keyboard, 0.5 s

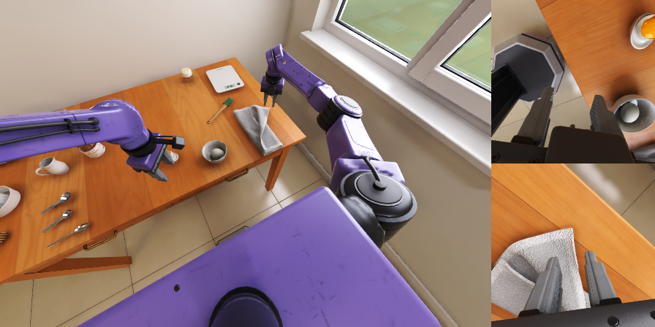R 117 565 646, 0 100 0, 98 0 -21, 30. L -244 447 222, 0 100 0, 13 0 99, 47. Camera 1389, 0 88 48, 100 0 0

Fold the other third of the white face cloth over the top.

R> a6 f36 s1 e1
